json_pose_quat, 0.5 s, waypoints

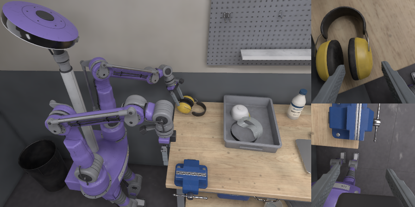R 380 -177 317, 0 0 -100, 0 -100 0, 80. L 391 384 105, 37 -11 -92, -29 -96 0, 63. Camera 485 -720 1109, -17 72 -68, 99 15 -9
{"right": {"position": [0.380, -0.177, 0.317], "rotation": [0.000, 1.000, 0.000, 0.001], "gripper": 0.080}, "left": {"position": [0.391, 0.384, 0.105], "rotation": [0.028, 0.970, -0.142, 0.195], "gripper": 0.063}}

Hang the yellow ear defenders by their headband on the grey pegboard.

{"left": {"position": [0.418, 0.376, 0.039]}}
